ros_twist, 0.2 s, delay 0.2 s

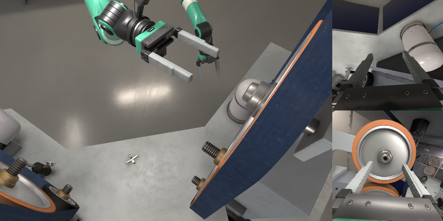R 621 -79 1623, 89 44 12, 42 -89 17, 80. L 329 200 984, 48 0 -88, 0 100 0, 80. Base. Camera 854 -245 2008, -40 15 -91, 41 91 -3

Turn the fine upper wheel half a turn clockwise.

finished: true
